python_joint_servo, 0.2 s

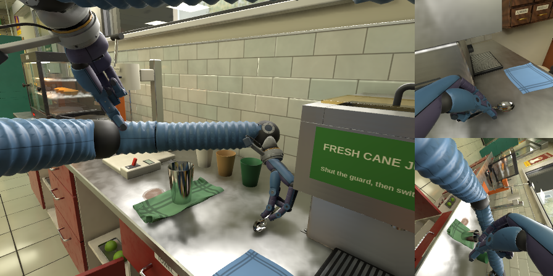R joints 110 5 -78 122 69 -83 43, 413 249 1210, 40 -15 -91, 34 94 0, 12, tips 16 22 144, 15 64 142, 6 34 82, -9 32 71. L joints 78 33 -78 76 120 -83 -32, 736 110 932, -52 0 -85, -11 99 6, 0, tips 16 -30 144, 15 -49 142, 6 -37 77, -9 -33 63. Torso joints 380. Camera 224 -176 1301, 67 69 -27, 72 -70 1
right.servo_j([1.924, 0.084, -1.369, 2.132, 1.213, -1.445, 0.757])
right.gripper.move(0.012)
right.move_thumb(0.016, 0.022, 0.144)
right.move_index(0.015, 0.064, 0.142)
right.move_middle(0.006, 0.034, 0.082)
right.move_ring(-0.009, 0.032, 0.071)
left.servo_j([1.354, 0.576, -1.361, 1.330, 2.102, -1.444, -0.567])
left.gripper.move(0.000)
left.move_thumb(0.016, -0.030, 0.144)
left.move_index(0.015, -0.049, 0.142)
left.move_middle(0.006, -0.037, 0.077)
left.move_ring(-0.009, -0.033, 0.063)
torso.move(0.380)

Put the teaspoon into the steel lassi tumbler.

right.servo_j([1.923, 0.084, -1.371, 2.133, 1.211, -1.444, 0.758])
right.move_thumb(0.015, 0.019, 0.143)
right.move_middle(0.006, 0.034, 0.081)
right.move_ring(-0.009, 0.032, 0.070)
left.servo_j([1.377, 0.579, -1.360, 1.337, 2.117, -1.455, -0.550])
left.move_thumb(0.016, -0.033, 0.144)
left.move_index(0.016, -0.046, 0.141)
left.move_middle(0.006, -0.036, 0.074)
left.move_ring(-0.009, -0.033, 0.062)
torso.move(0.381)
